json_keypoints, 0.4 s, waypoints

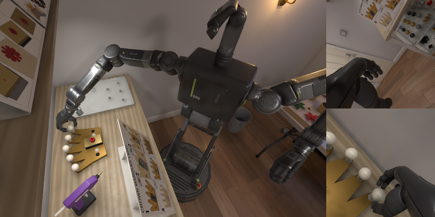R 432 -633 62, -1 0 -100, 92 -39 -1, 38, tips 15 20 124, 23 73 125, 6 73 125, -10 40 66, -22 39 59. L 113 433 162, 36 27 -89, -77 63 -11, 60, tips 15 -9 124, 21 -84 125, 4 -84 125, -12 -85 122, -27 -84 111. Base. Camera 632 90 896, -58 -31 -75, -53 85 5
{"right": {"points": [432.6, -633.1, 181.7, 405.2, -621.8, 61.8, 458.7, -644.3, 61.5], "thumb": [14.6, 20.0, 124.1], "index": [23.5, 73.5, 125.0], "middle": [6.5, 72.8, 124.9], "ring": [-9.8, 40.3, 65.6], "little": [-21.5, 38.7, 59.3]}, "left": {"points": [70.9, 400.6, 269.6, 82.7, 458.6, 157.8, 144.3, 408.2, 166.9], "thumb": [15.3, -9.3, 124.4], "index": [21.0, -84.5, 125.4], "middle": [4.1, -84.2, 125.1], "ring": [-12.4, -85.1, 121.6], "little": [-26.6, -83.6, 110.7]}, "base": [0.0, 0.0, 0.000]}

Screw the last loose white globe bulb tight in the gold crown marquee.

{"right": {"points": [432.4, -633.5, 181.6, 407.8, -623.2, 61.8, 455.9, -643.5, 61.5], "thumb": [14.6, 24.0, 124.1], "index": [23.5, 70.5, 125.0], "middle": [6.5, 69.3, 124.8], "ring": [-9.8, 40.2, 65.7], "little": [-21.2, 38.8, 59.0]}, "left": {"points": [71.1, 401.5, 269.3, 83.3, 459.0, 157.5, 144.2, 409.2, 166.5], "thumb": [15.4, -9.0, 124.4], "index": [21.0, -83.7, 125.7], "middle": [4.1, -84.0, 124.8], "ring": [-12.4, -85.8, 121.6], "little": [-27.5, -86.8, 109.2]}, "base": [-0.4, -0.8, 0.000]}
